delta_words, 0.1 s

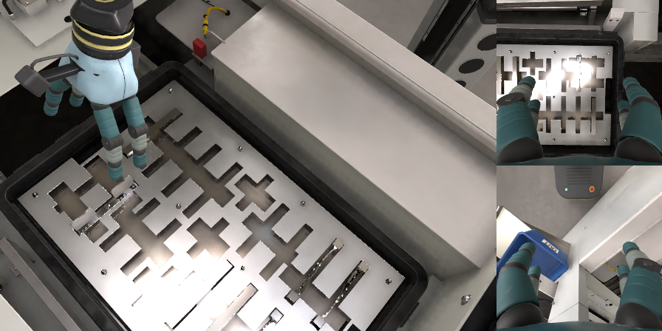R 121 381 736, 0 100 0, 3 0 -100, 112, tips 19 -66 131, 19 66 131, -19 66 131, -19 -66 131. L -177 464 262, -28 91 -29, -73 0 68, 112, tips 19 66 131, 19 -66 131, -19 -66 131, -19 66 131. Camera 713, 4 90 43, 100 -4 0

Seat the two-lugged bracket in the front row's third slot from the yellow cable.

R down 6 tipaway 0t500500500r500500500 L left 1 down 6i500500500m500500500r500500500
